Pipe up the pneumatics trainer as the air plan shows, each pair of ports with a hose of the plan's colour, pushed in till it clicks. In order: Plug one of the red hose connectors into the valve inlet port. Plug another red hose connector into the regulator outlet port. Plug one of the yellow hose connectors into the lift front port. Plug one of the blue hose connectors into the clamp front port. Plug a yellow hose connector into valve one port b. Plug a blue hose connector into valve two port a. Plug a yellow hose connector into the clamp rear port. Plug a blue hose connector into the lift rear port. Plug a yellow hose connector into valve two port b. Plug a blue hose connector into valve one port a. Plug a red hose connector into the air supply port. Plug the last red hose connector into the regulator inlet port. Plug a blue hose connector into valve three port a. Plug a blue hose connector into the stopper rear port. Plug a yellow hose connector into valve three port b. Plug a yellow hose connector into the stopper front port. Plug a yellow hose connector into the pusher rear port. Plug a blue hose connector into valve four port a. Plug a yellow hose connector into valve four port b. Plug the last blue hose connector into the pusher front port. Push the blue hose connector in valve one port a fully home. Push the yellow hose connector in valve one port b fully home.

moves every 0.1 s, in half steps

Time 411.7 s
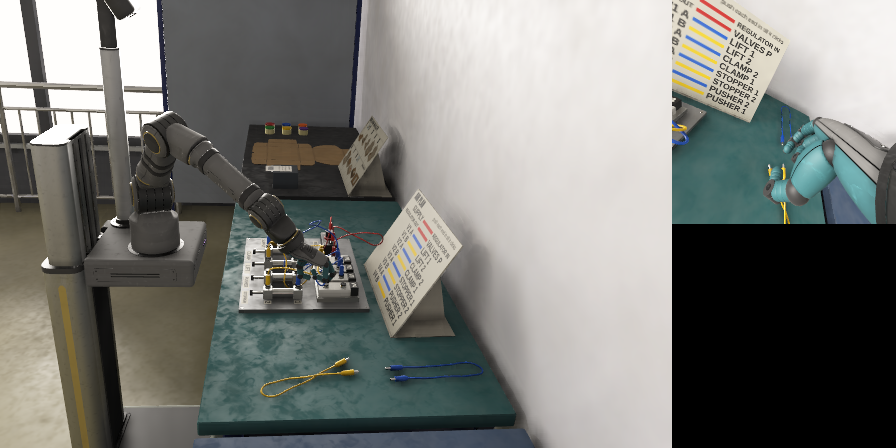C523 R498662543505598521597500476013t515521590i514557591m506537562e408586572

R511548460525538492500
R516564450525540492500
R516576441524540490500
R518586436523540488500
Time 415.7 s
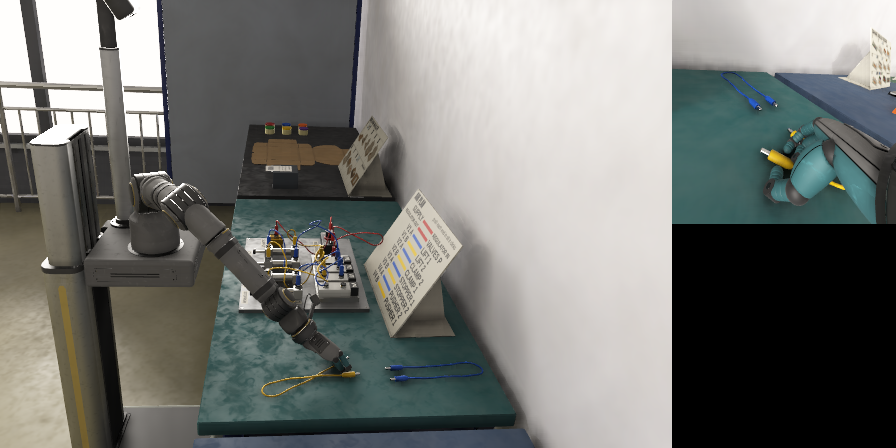C523 R516709528542585533563499422013t515522590i514557591m505537563e421623555

Rt498500501
hold
hold
Rt498499500
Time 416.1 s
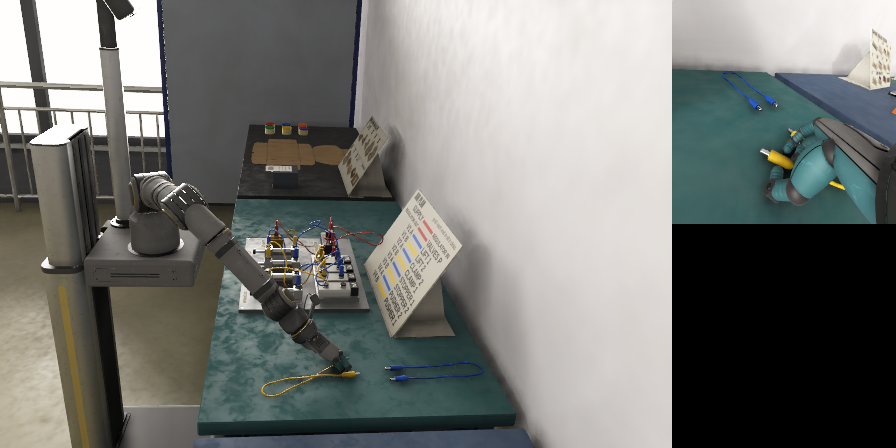C523 R516709528542585533563499422012t515522591i514557592m505537563e421623555

Rt499500500
Rt500504500i500495500
hold
Ri500495500
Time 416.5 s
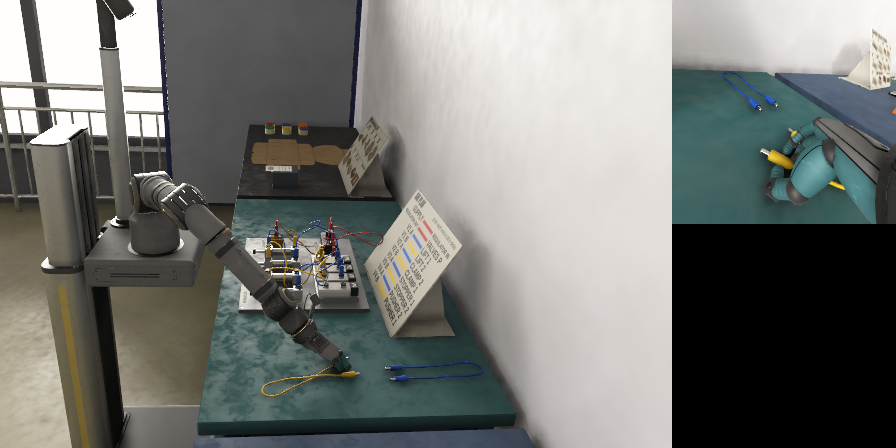C523 R516709528541585533563499422009t515524590i515554592m505537563e421623555

Rt500503500i501495500
Ri501495500
Ri501495500
Rt499502500i500495500
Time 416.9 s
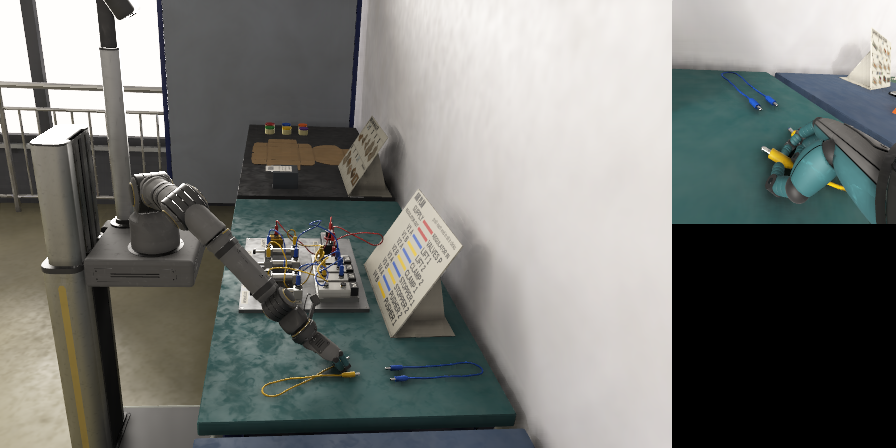C523 R516709528541585533563499422004t515526590i516549592m505537562e421623555

Rt499502499i500497498m501500500
Rt501510495i502491494m501500497
Rt501516490i503485489
R502502499t502517490i503485490
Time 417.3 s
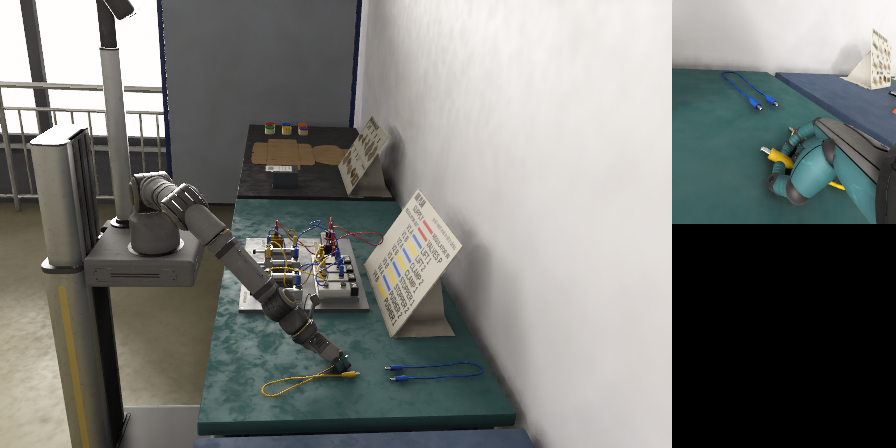C523 R516709529541585533563499422001t515528589i517547590m506537560e421623555

Rt502518490i502484490m500500497
Rt502515493i502486492
Rt501511496i502490495m500500497
Rt501508497i501492497m500500497
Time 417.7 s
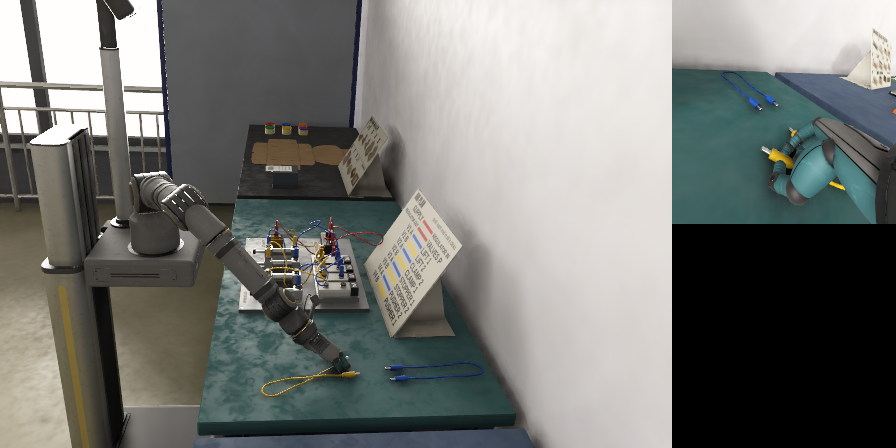C523 R516709528541585533563499422000t515529589i516547591m506537557e421623555

Rt501510495i502490495
Rt501512494i502488494m500500498
Rt502514492i503487491m500500498
Rt502516491i503485490
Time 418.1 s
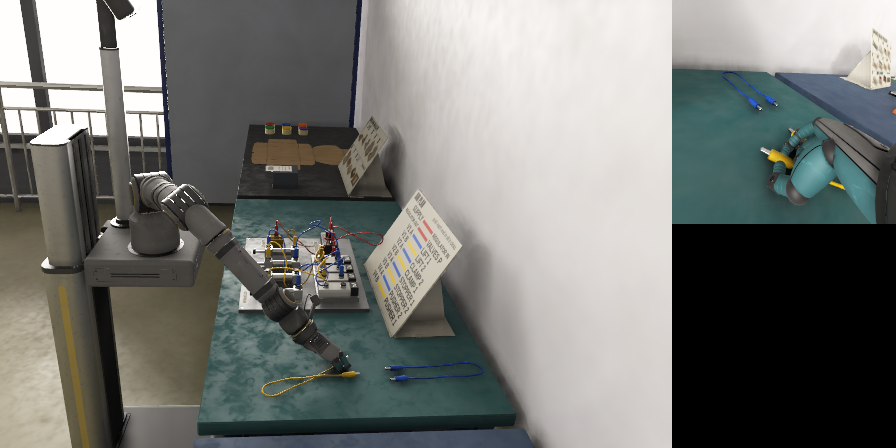C523 R516709528541585533563499422001t515529589i516546591m506537555e421623555

Rt502518490i503484488m500501498
Ri503484489
hold
R490484502500498500500
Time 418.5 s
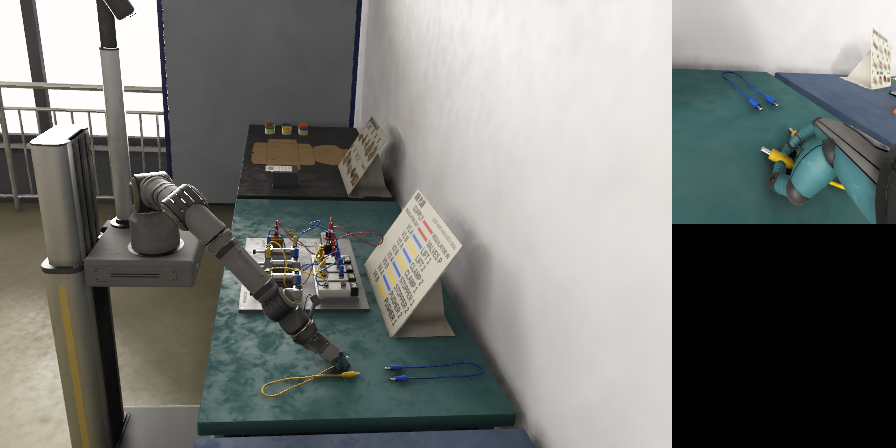C523 R516709528541585533563499422001t515529589i516546591m506538553e421623555

R475458507499496503500
R455426512494490507500t503515492i503486491
R437402520487480514500t502511495i502489494m500500499
R425390532481472521500
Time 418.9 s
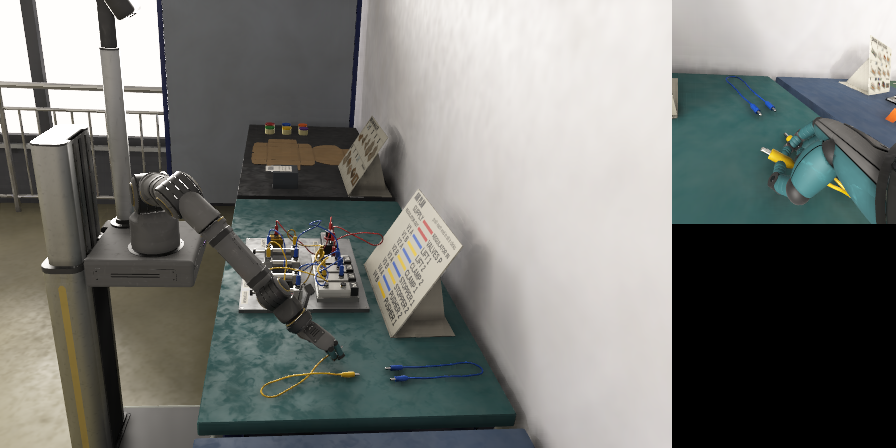C523 R511701530538587532566499425001t515529590i516546591m506538552e417613556

R415386541476466525500t502513493i503488492
R413386550474462526500t502515492i503486491
R412390559472460525500t503517490i504485489m500500501
R415398567471460523500t503518490i504484489
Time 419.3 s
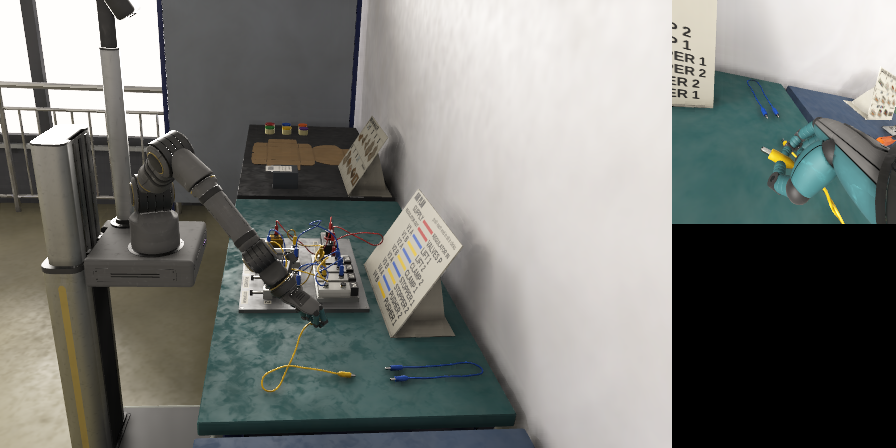C523 R498684536521594525579498439001t515529589i516546591m506538552e411592566

R418406574471460523500t503519489i504483488
R426416581468460522500
R435426587467460520500
R444438593466460517500
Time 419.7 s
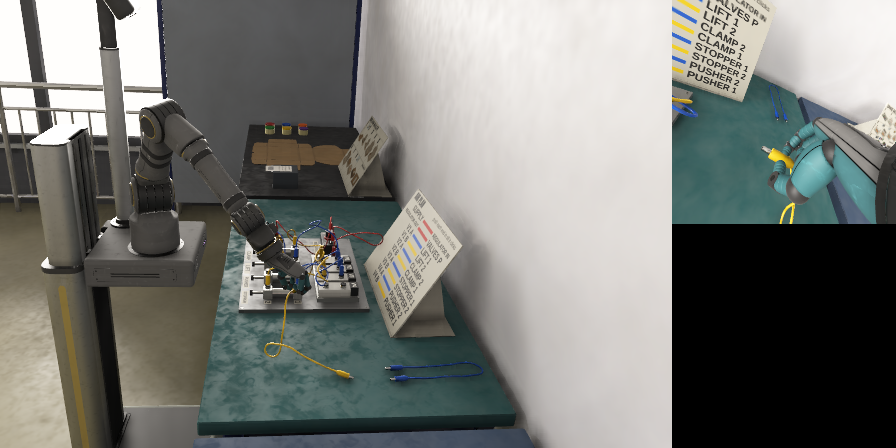C523 R486670548507599512590499456000t515529589i516547591m506538553e403578582

R452448597465460515500
R461462602464460513500
R468472605464460513500
R478486607463460511500
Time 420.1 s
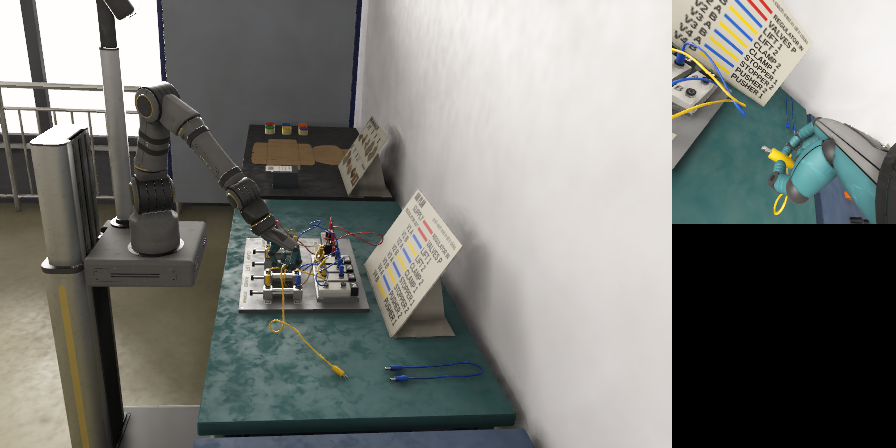C523 R479663562500600493597499476000t515529589i516547591m506538553e396571598

R486494606465460509500
R495504600466462506500
R500510591468466503500
R506512585470470502500t503516492i504484490
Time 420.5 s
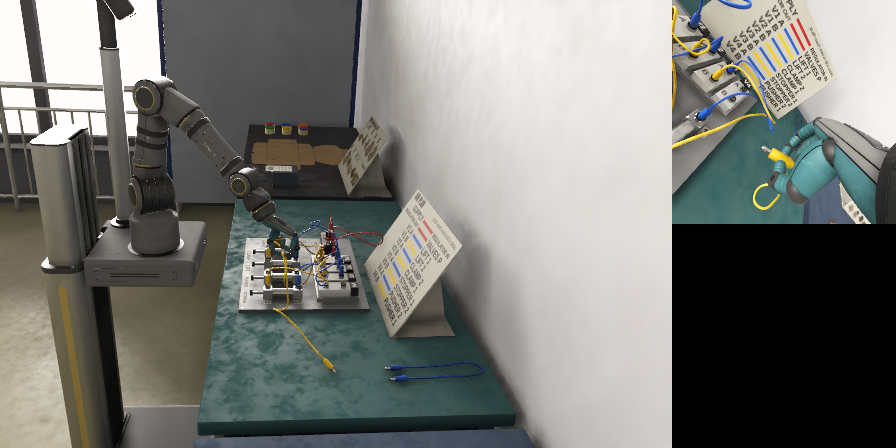C523 R477663577499597474600500496000t515529589i516547591m506538553e392570607

R509514577473472498500t502512494i503488493m500501499
R512514569477474497500t502508497i502491496
R510520565479476496500i502491495m500500499
R511528567478474499500
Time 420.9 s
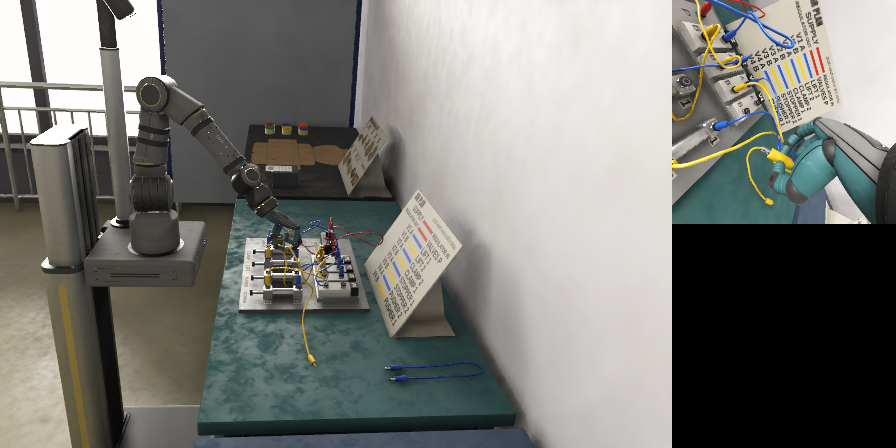C523 R478664588506592461599498510002t515529590i518547592m506539552e392570617

R511540578474470500500
R514548583471466497500
R515550587466464493500
R516550584465462489500
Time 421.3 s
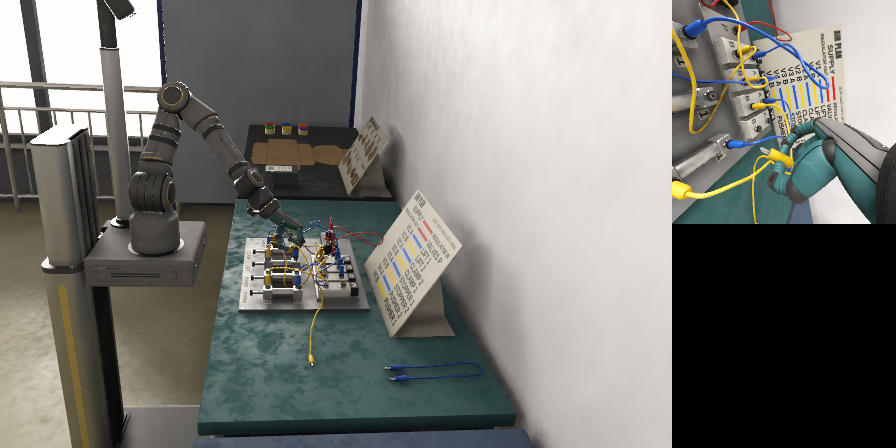C523 R481670600514585449596500527001t515528590i518547592m506538552e395582646

R516550578464462487500
R517548571465460484500
R514548564467460484500
R513544555469460483500e452646571
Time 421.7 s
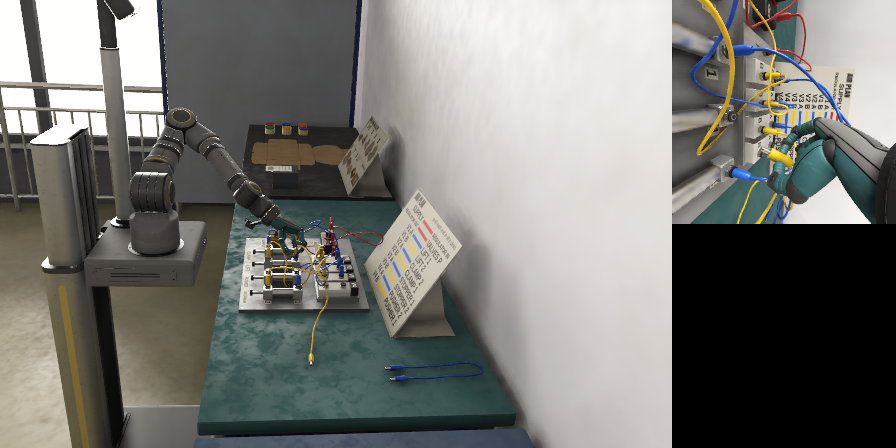C523 R484677611531573439589500546001t515528590i518547592m506538552e390606667

R509540546471464482500e456626545
R509538535475468482500e466608527
R505538528480474484500e471582519
R504536520486482488500e484564509
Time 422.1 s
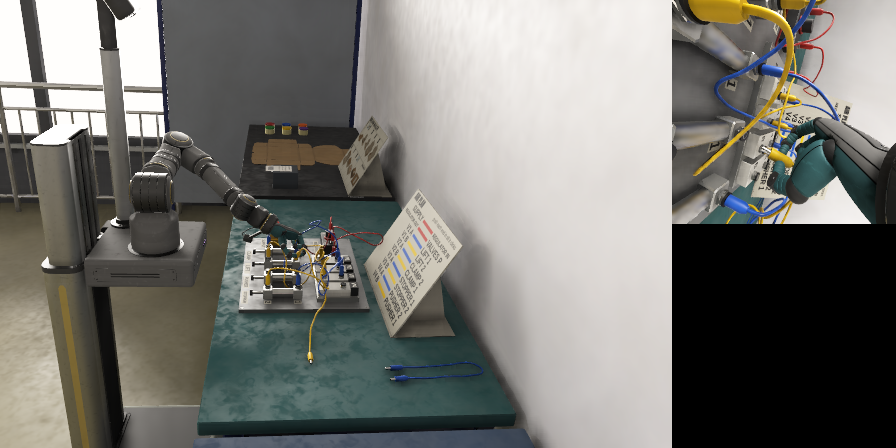C523 R485683618549560436579500561001t515528590i518547592m506538552e384624674

R503526512492488492500e492538506
hold
hold
Rt503509496i499490494m500500501
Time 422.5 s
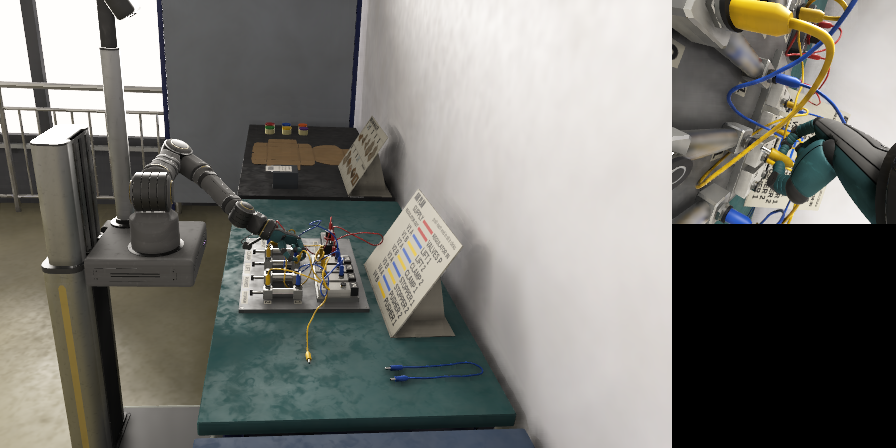C523 R486686620554556437576500565001t515528590i518547592m506538552e383629674

hold
hold
hold
hold
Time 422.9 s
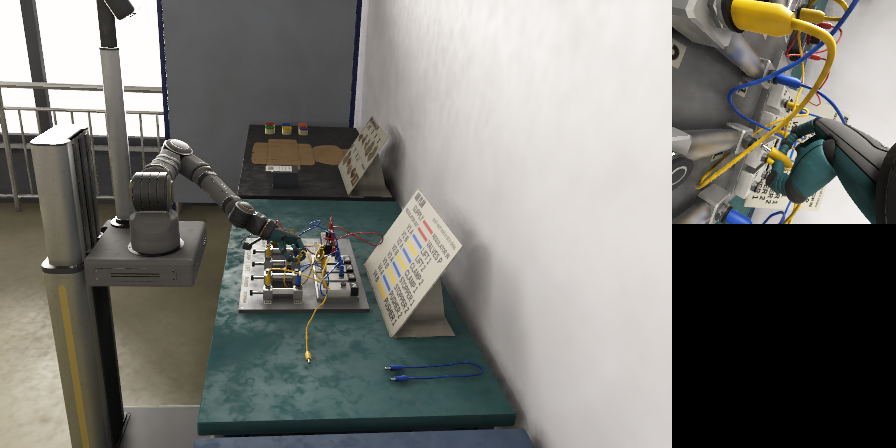C523 R486686620554556437576500565002t517528590i518547592m506538552e383629674

hold
hold
hold
hold
hold
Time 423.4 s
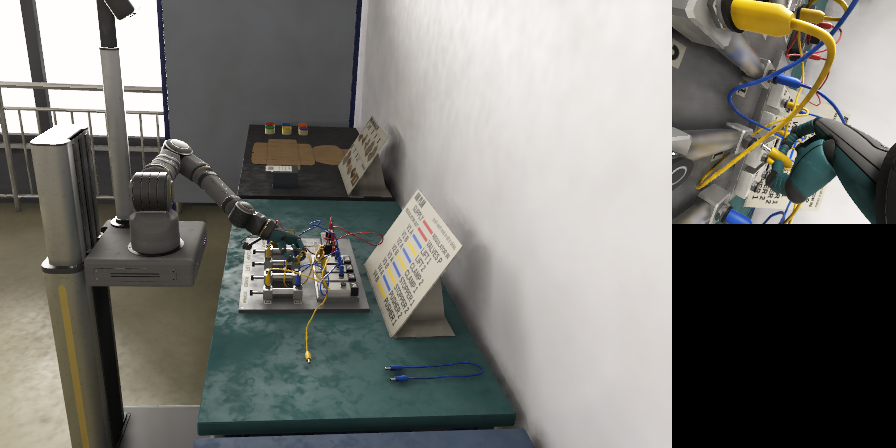C523 R486686620554556437576500565002t517528590i518547592m506538552e383629674

hold
R505500496498502494500e498508501
R508504492496504486500e498520501
R509508490497506484500e503518501
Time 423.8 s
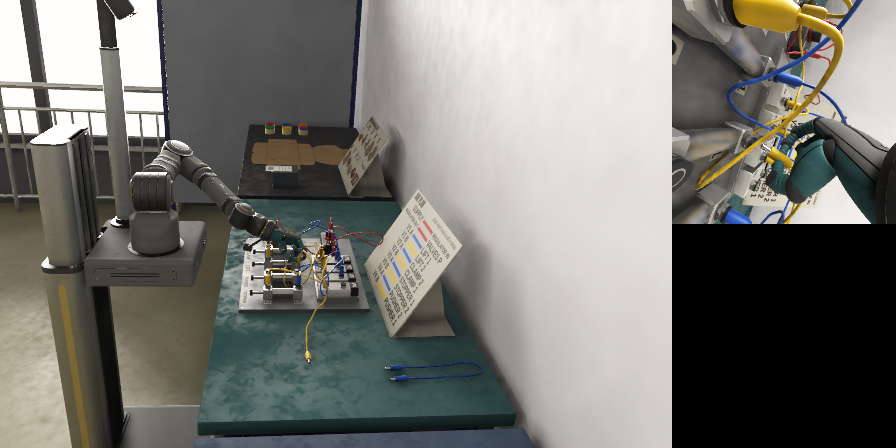C523 R486686619555554436577498564002t517528590i518547592m506538552e383630674

R507510491497506484500e503516501
R503510492
R502506495
hold
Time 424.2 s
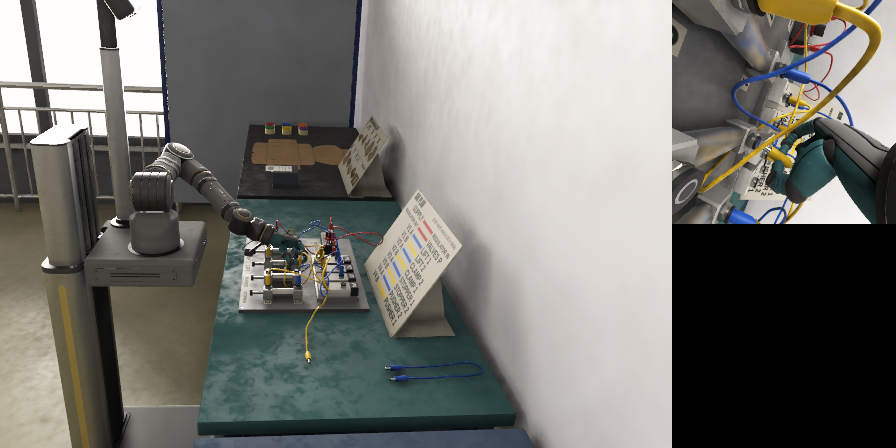C523 R487688618557550434578494562002t517528590i518546592m506538552e384632674

hold
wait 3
R500500500497500503500
R498502501496502506500e504480498
Re507476497
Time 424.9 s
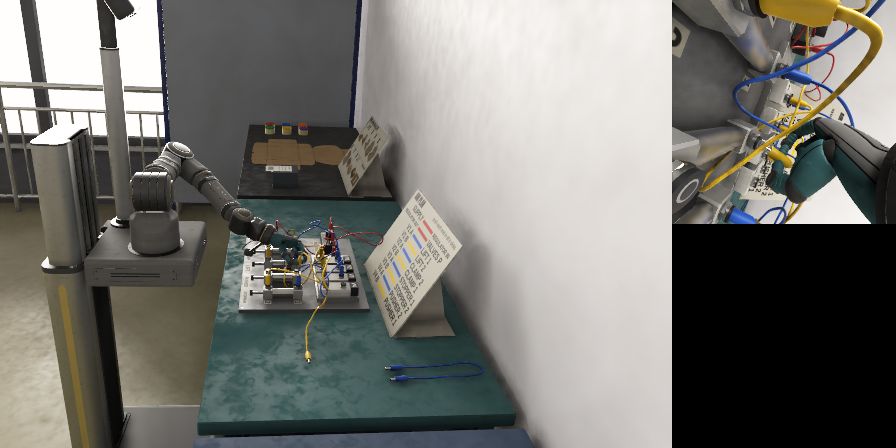C523 R487688619556550434578495562002t517528590i518546592m506538552e384631674

R498504501e506474499
R499506498e510484498
R499506498e510488498
R500506500e508488499
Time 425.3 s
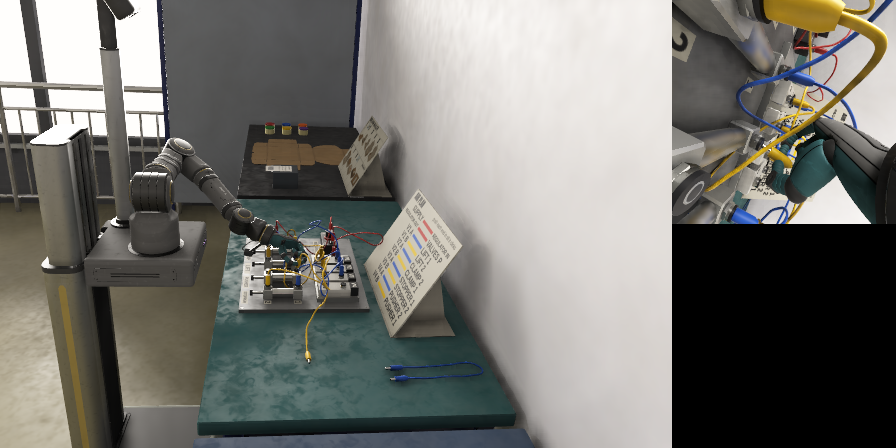C523 R486689619555550433579497562002t517528590i518546592m506538552e385628674

R500506500e508486499
R500504500e508484499
R499504498e506486499
R501500497t502511495i500489492e500500500
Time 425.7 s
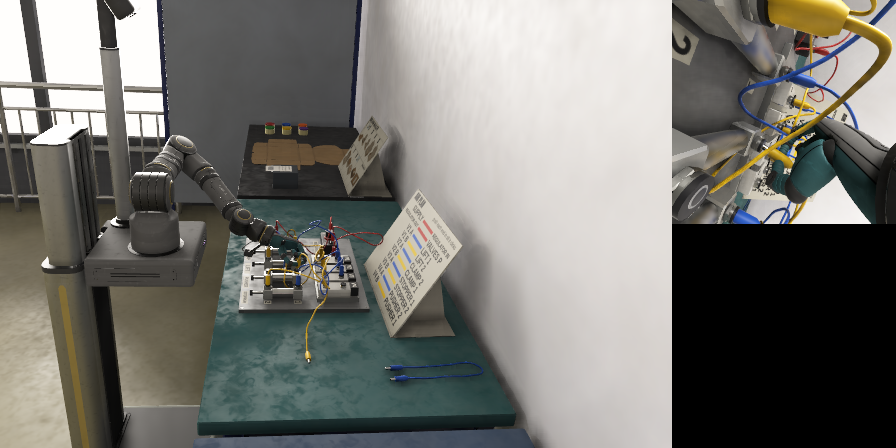C523 R486689619555550433579497562002t517528590i518547592m506538552e386626674

Rt502512494i500487491
Ri501488492
R502498499i502489494
Ri502490494
